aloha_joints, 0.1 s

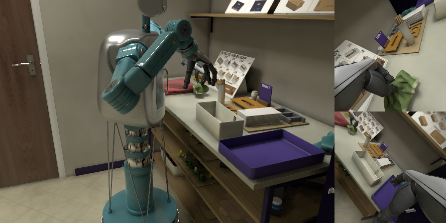R joints 22 73 24 135 102 -93 7, 338 -314 1123, 0 0 -100, 77 64 -1, 96, tips 15 -12 123, 21 106 124, 4 106 125. L joints 59 115 -87 113 117 -20 -33, 313 531 911, 0 0 -100, -98 18 0, 0, tips 12 -37 125, 22 -49 125, 6 -52 126. Torso joints 304. Base. Camera 379 -1302 1375, -15 93 -34, 99 16 0
[1.033, 2.006, -1.521, 1.968, 2.035, -0.343, -0.573, 0.00, 0.012, -0.037, 0.125, 0.022, -0.049, 0.125, 0.006, -0.052, 0.126, 0.387, 1.267, 0.428, 2.349, 1.772, -1.632, 0.124, 1.00, 0.015, -0.012, 0.123, 0.021, 0.106, 0.124, 0.004, 0.106, 0.125, 0.304, 0.000, 0.000, 0.000]

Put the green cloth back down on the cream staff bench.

[1.041, 1.937, -1.617, 1.923, 2.036, -0.260, -0.615, 0.00, 0.020, -0.075, 0.105, 0.018, -0.025, 0.112, 0.005, -0.038, 0.119, 0.387, 1.267, 0.427, 2.349, 1.772, -1.632, 0.124, 1.00, 0.015, -0.012, 0.123, 0.021, 0.106, 0.124, 0.004, 0.106, 0.125, 0.304, 0.000, 0.000, 0.000]
